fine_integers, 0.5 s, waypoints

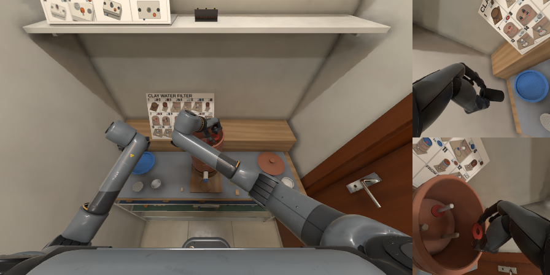R 567 -46 365, -11 -44 -89, 90 -42 9, 22, tips 16 18 123, 26 70 125, 6 44 66, -13 42 59. L 516 400 367, -9 44 -89, -90 -41 -11, 13, tips 17 -25 124, 25 -63 125, 6 -45 63, -14 -43 56. Base. Head 0 50. Camera 128 -1 876, 64 0 -77, 0 -100 0
56749,-4562,36500,23535,14725,-4849,2249,1608,1792,12341,2559,6980,12490,560,4403,6619,-1341,4176,5885,51635,40003,36685,-23461,14638,4580,1270,1672,-2475,12379,2497,-6322,12504,560,-4468,6348,-1359,-4317,5649,0,0,0,0,8725

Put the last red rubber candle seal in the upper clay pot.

56690,-4376,32557,23529,14765,-4810,762,1687,2307,12350,2459,6480,12391,560,4403,6818,-1341,4175,5974,51903,39421,37725,-23462,14641,4578,0,1895,-3485,12197,2403,-5398,12224,560,-4476,6350,-1350,-4326,5652,1,2,3,27,8724
